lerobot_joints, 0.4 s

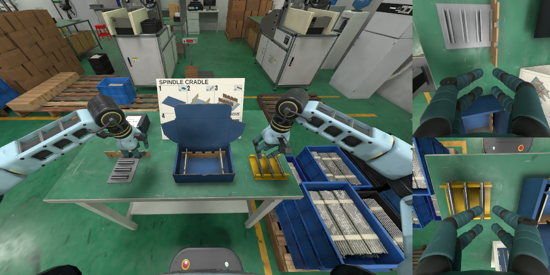R joints 71 56 -68 109 -98 99 140, 456 -235 118, 0 0 -100, -1 100 0, 16, tips 19 -5 130, 19 27 131, -19 27 131, -19 -5 129. L joints 63 63 -60 116 -106 94 46, 463 263 115, 16 1 -99, 99 -4 16, 15, tips 18 27 131, 19 -4 129, -19 -5 129, -19 27 131. Torso joints 651. Base. Head 0 47. Camera 132 0 551, 68 0 -73, 0 -100 0
{"right_j1.pos": 71.1, "right_j2.pos": 55.7, "right_j3.pos": -67.6, "right_j4.pos": 108.6, "right_j5.pos": -98.1, "right_j6.pos": 99.4, "right_j7.pos": 139.7, "right_grip.pos": 14, "right_thumb_x.pos": 18.6, "right_thumb_y.pos": -4.9, "right_thumb_z.pos": 129.6, "right_index_x.pos": 18.6, "right_index_y.pos": 26.8, "right_index_z.pos": 131.2, "right_middle_x.pos": -18.6, "right_middle_y.pos": 26.6, "right_middle_z.pos": 131.4, "right_ring_x.pos": -18.6, "right_ring_y.pos": -4.6, "right_ring_z.pos": 128.9, "left_j1.pos": 63.1, "left_j2.pos": 62.9, "left_j3.pos": -60.3, "left_j4.pos": 116.0, "left_j5.pos": -106.2, "left_j6.pos": 94.2, "left_j7.pos": 45.8, "left_grip.pos": 13, "left_thumb_x.pos": 18.2, "left_thumb_y.pos": 26.7, "left_thumb_z.pos": 131.5, "left_index_x.pos": 18.6, "left_index_y.pos": -4.4, "left_index_z.pos": 128.9, "left_middle_x.pos": -18.6, "left_middle_y.pos": -4.6, "left_middle_z.pos": 129.0, "left_ring_x.pos": -18.6, "left_ring_y.pos": 26.6, "left_ring_z.pos": 131.2, "t1.pos": 651.0, "forward.pos": 0.0, "left.pos": 0.0, "turn_left.pos": 0.0, "pan.pos": -0.1, "tilt.pos": 46.9}

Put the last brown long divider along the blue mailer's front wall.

{"right_j1.pos": 71.1, "right_j2.pos": 55.7, "right_j3.pos": -67.6, "right_j4.pos": 108.6, "right_j5.pos": -98.1, "right_j6.pos": 99.5, "right_j7.pos": 139.7, "right_grip.pos": 15, "right_thumb_x.pos": 18.6, "right_thumb_y.pos": -5.8, "right_thumb_z.pos": 130.4, "right_index_x.pos": 18.6, "right_index_y.pos": 26.9, "right_index_z.pos": 131.1, "right_middle_x.pos": -18.6, "right_middle_y.pos": 26.7, "right_middle_z.pos": 131.9, "right_ring_x.pos": -18.6, "right_ring_y.pos": -4.6, "right_ring_z.pos": 128.9, "left_j1.pos": 69.5, "left_j2.pos": 52.0, "left_j3.pos": -64.2, "left_j4.pos": 79.7, "left_j5.pos": -101.0, "left_j6.pos": 104.2, "left_j7.pos": 24.4, "left_grip.pos": 13, "left_thumb_x.pos": 18.2, "left_thumb_y.pos": 26.6, "left_thumb_z.pos": 131.5, "left_index_x.pos": 18.6, "left_index_y.pos": -4.4, "left_index_z.pos": 128.9, "left_middle_x.pos": -18.6, "left_middle_y.pos": -5.0, "left_middle_z.pos": 129.5, "left_ring_x.pos": -18.6, "left_ring_y.pos": 26.7, "left_ring_z.pos": 131.2, "t1.pos": 651.2, "forward.pos": -0.2, "left.pos": 0.1, "turn_left.pos": 0.0, "pan.pos": -0.1, "tilt.pos": 47.0}
